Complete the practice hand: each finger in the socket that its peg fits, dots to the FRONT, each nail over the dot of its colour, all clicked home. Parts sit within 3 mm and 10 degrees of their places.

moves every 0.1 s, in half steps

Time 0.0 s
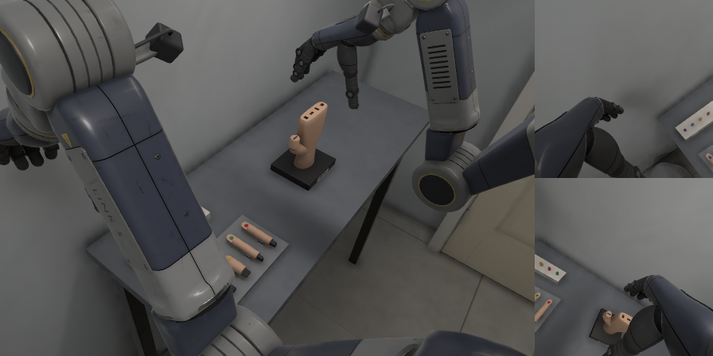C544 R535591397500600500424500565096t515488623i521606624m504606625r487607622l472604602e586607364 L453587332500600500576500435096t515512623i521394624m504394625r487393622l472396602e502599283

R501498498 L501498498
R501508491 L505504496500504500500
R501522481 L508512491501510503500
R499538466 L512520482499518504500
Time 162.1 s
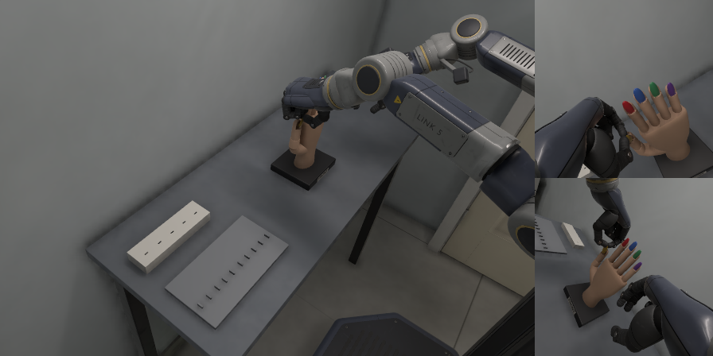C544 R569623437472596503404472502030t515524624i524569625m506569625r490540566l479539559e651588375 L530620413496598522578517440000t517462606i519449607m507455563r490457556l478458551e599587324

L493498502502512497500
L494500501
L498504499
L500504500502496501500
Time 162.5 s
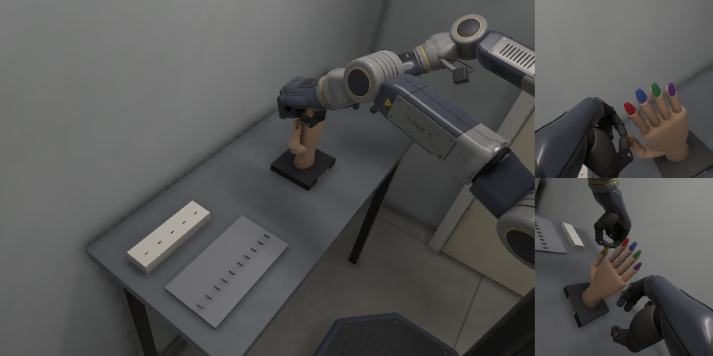C544 R569623437472596503404472502030t515524624i524569625m506569625r490540566l479539559e651588375 L529620414499597523575516436000t517462606i519449608m507455563r490457556l478458551e596588324

L501504498503490500500
L502504497501486498500
L502504497501488498500
L501500498503492500500
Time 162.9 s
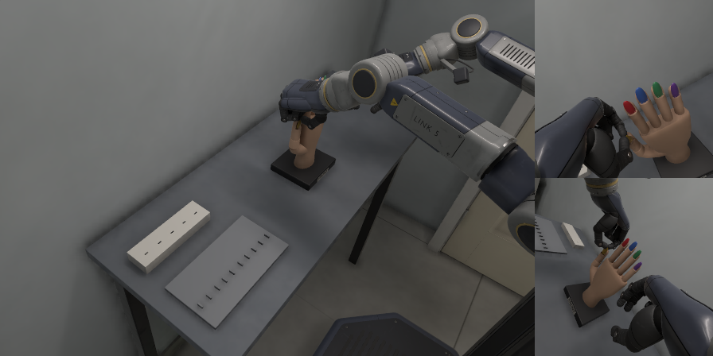C544 R569623437472596503404472502030t515524624i524569625m506569625r490540566l479539559e651588375 L529621414497597524580516442000t517462606i519449608m507455563r490457556l478458551e600586325

hold
L501500498499500502500
hold
L501498498500500500500
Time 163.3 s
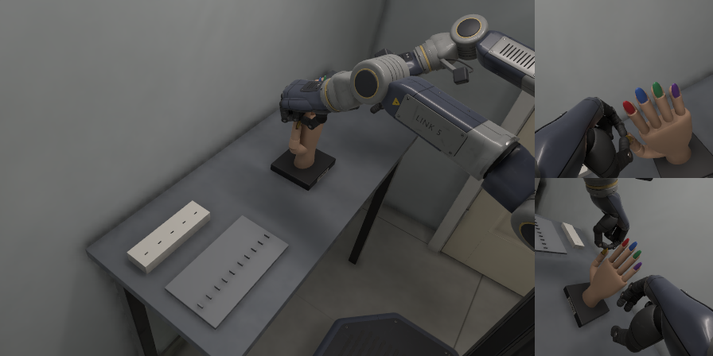C544 R569623437472596503404472502030t515524624i524569625m506569625r490540566l479539559e651588375 L529621414496597524581517443000t517462606i519449608m507455563r490457556l478458551e600586326

hold
hold
L500498497
hold
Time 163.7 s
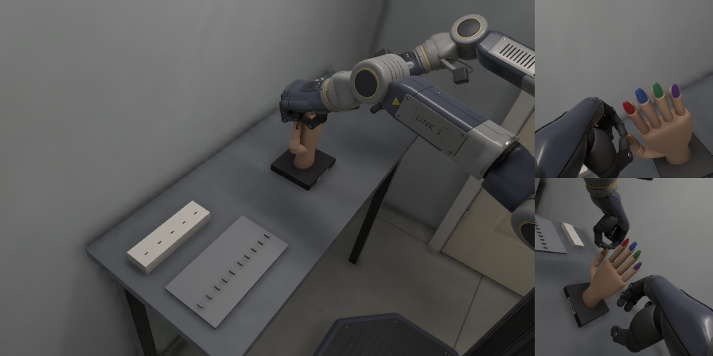C544 R569623437472596503404472502030t515524624i524569625m506569625r490540566l479539559e651588375 L529621414497597524581517443000t517462606i519449608m507455563r490457556l478458551e600586326

L498498499
hold
L501498498
hold
